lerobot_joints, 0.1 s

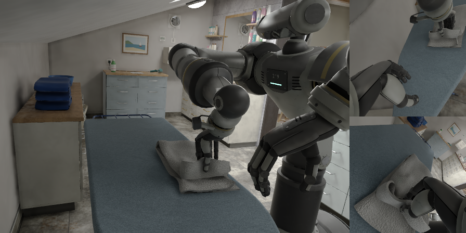R joints 115 -6 -104 90 -81 106 7, 494 93 923, 0 11 -99, -4 -99 -11, 2, tips 12 28 105, 17 43 106, 2 42 107, -10 39 102, -23 40 92. L joints 76 90 -46 113 105 -72 -16, 515 372 1030, -15 4 -99, -76 63 14, 38, tips 12 -14 104, 18 -65 105, 3 -64 105, -11 -65 102, -23 -67 92. Torso joints 189. Camera 791 621 1206, -36 -90 -25, -93 35 7
{"right_j1.pos": 115.2, "right_j2.pos": -6.2, "right_j3.pos": -104.0, "right_j4.pos": 89.9, "right_j5.pos": -81.0, "right_j6.pos": 105.9, "right_j7.pos": 7.2, "right_grip.pos": 3, "right_thumb_x.pos": 11.8, "right_thumb_y.pos": 27.7, "right_thumb_z.pos": 104.8, "right_index_x.pos": 17.4, "right_index_y.pos": 43.0, "right_index_z.pos": 105.6, "right_middle_x.pos": 2.2, "right_middle_y.pos": 41.6, "right_middle_z.pos": 107.0, "right_ring_x.pos": -10.5, "right_ring_y.pos": 38.9, "right_ring_z.pos": 102.5, "right_little_x.pos": -23.3, "right_little_y.pos": 39.7, "right_little_z.pos": 92.1, "left_j1.pos": 76.1, "left_j2.pos": 89.6, "left_j3.pos": -45.9, "left_j4.pos": 112.7, "left_j5.pos": 104.7, "left_j6.pos": -72.3, "left_j7.pos": -15.5, "left_grip.pos": 47, "left_thumb_x.pos": 12.5, "left_thumb_y.pos": -13.8, "left_thumb_z.pos": 104.1, "left_index_x.pos": 17.8, "left_index_y.pos": -64.6, "left_index_z.pos": 105.4, "left_middle_x.pos": 3.3, "left_middle_y.pos": -64.3, "left_middle_z.pos": 105.1, "left_ring_x.pos": -10.8, "left_ring_y.pos": -64.9, "left_ring_z.pos": 102.1, "left_little_x.pos": -22.8, "left_little_y.pos": -66.9, "left_little_z.pos": 91.9, "t1.pos": 188.7}

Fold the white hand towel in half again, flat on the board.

{"right_j1.pos": 115.2, "right_j2.pos": -6.2, "right_j3.pos": -104.0, "right_j4.pos": 89.9, "right_j5.pos": -81.0, "right_j6.pos": 105.9, "right_j7.pos": 7.2, "right_grip.pos": 0, "right_thumb_x.pos": 17.1, "right_thumb_y.pos": 62.7, "right_thumb_z.pos": 88.1, "right_index_x.pos": 15.4, "right_index_y.pos": 24.0, "right_index_z.pos": 96.6, "right_middle_x.pos": 4.1, "right_middle_y.pos": 29.8, "right_middle_z.pos": 100.4, "right_ring_x.pos": -10.1, "right_ring_y.pos": 38.2, "right_ring_z.pos": 101.7, "right_little_x.pos": -23.2, "right_little_y.pos": 40.2, "right_little_z.pos": 92.1, "left_j1.pos": 76.1, "left_j2.pos": 89.6, "left_j3.pos": -45.9, "left_j4.pos": 112.7, "left_j5.pos": 104.7, "left_j6.pos": -72.3, "left_j7.pos": -15.5, "left_grip.pos": 47, "left_thumb_x.pos": 12.4, "left_thumb_y.pos": -13.8, "left_thumb_z.pos": 104.1, "left_index_x.pos": 17.7, "left_index_y.pos": -64.7, "left_index_z.pos": 105.4, "left_middle_x.pos": 3.1, "left_middle_y.pos": -64.8, "left_middle_z.pos": 105.1, "left_ring_x.pos": -10.8, "left_ring_y.pos": -65.6, "left_ring_z.pos": 102.1, "left_little_x.pos": -22.7, "left_little_y.pos": -66.7, "left_little_z.pos": 91.9, "t1.pos": 188.7}
